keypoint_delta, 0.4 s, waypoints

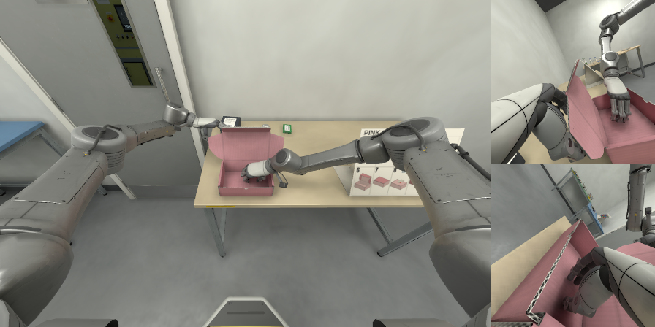R 35 615 501, -6 94 35, -100 -7 4, 31, tips 15 27 134, 25 74 135, 6 73 135, -11 74 131. L -118 476 617, 42 89 -15, -89 38 -24, 67, tips 12 -9 134, 25 -92 135, 7 -92 135, -12 -93 131. Base. Head 0 45. Camera 636, 0 71 71, 100 0 0

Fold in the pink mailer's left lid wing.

R500507500507501499494500499t499495501i501503501m500500500 L500500425498509545504496559t500503500i500497500m500496500r500497500 B500500500
